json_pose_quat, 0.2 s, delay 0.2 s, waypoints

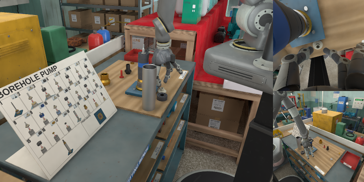R 411 78 73, 0 -5 -100, 9 -99 5, 31, tips 0 -28 175, 30 121 160, 0 26 177, -30 124 158. Base. Camera -238 860 546, 65 -60 -47, -68 -73 0
{"arm": {"position": [0.411, 0.078, 0.073], "rotation": [0.027, 0.999, 0.044, -0.002], "gripper": 0.031, "thumb": [0.000, -0.028, 0.175], "index": [0.030, 0.121, 0.160], "middle": [0.000, 0.026, 0.177], "ring": [-0.030, 0.124, 0.158]}, "base": [0.000, 0.000, 0.000]}

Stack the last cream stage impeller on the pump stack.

{"arm": {"position": [0.410, 0.079, 0.065], "rotation": [0.024, 0.999, 0.044, 0.001], "gripper": 0.020, "thumb": [0.000, -0.023, 0.174], "index": [0.030, 0.122, 0.159], "middle": [0.000, 0.018, 0.175], "ring": [-0.030, 0.121, 0.160]}, "base": [0.001, 0.000, 0.000]}
